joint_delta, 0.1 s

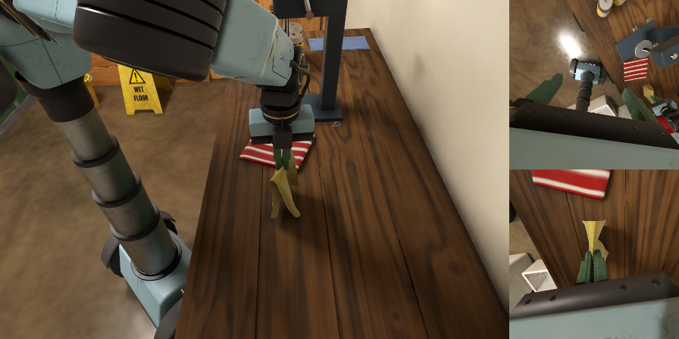R joints 18 103 -53 126 79 -55 -18, 242 -460 1024, 0 -1 -100, 76 -65 1, 4. L joints 123 10 -96 78 -58 97 -111, 421 -1 1375, 0 0 -100, 0 -100 0, 110. Torso joints 459. Camera -87 -791 1484, 43 55 -71, 74 -67 -7

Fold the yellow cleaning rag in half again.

R502515496509509507496502
